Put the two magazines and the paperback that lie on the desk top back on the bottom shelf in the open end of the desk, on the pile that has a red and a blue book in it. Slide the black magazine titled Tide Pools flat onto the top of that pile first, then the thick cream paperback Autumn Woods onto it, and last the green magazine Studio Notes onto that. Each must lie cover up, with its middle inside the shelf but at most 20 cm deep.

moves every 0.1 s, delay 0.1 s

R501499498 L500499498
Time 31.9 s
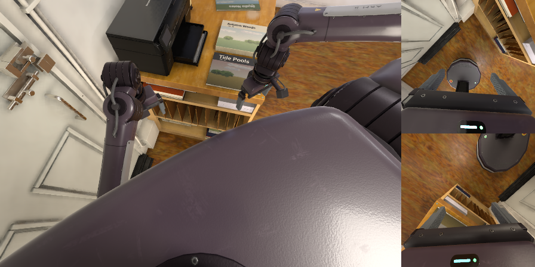C567 R546646344500600500415500448110e604545312 L452640322500600500585500552110e444617237 E468567

E494490
E480465
E464438
E455423
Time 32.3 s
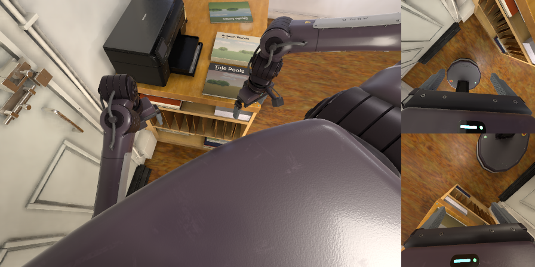C560 R538648345500600500418500442110e598547317 L447642317500600500582500558110e444619232 E464560

E459430
hold
hold
hold
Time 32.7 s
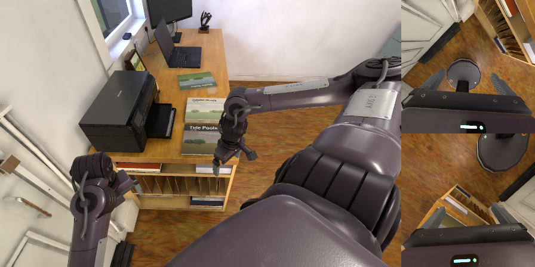C546 R523652346500600500427500432110e586551326 L436646306500600500573500568110e445623221 E456547

hold
hold
hold
hold
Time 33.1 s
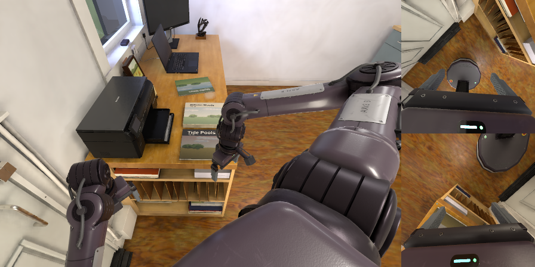C546 R522653346500600500427500431110e586551327 L435647305500600500573500569110e445623221 E456546

hold
R499498500501499501500
R496498503501498502500
R492497508502497504500
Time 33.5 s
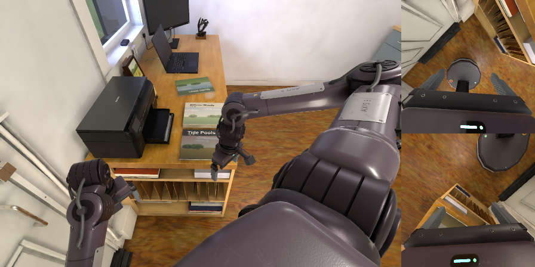C546 R521652347499600500428499430110e586551327 L435647305500600500573500569110e445623221 E456546

R489497513502496505500 L500500499
R485495518503494507500
R482494522505492509500
R479491528507491510500
